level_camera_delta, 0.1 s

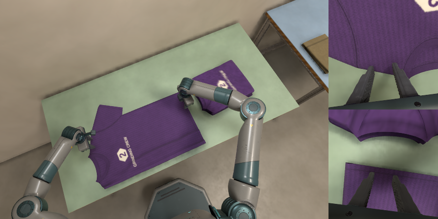R 89 1191 457, 1 100 0, 40 0 -91, 44. L -482 1190 204, 0 100 0, 40 1 -91, 44. Base. Camera 1234, -3 94 33, 100 3 0

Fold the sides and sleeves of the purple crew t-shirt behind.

R499523500500500500500 L500524501 B500500500
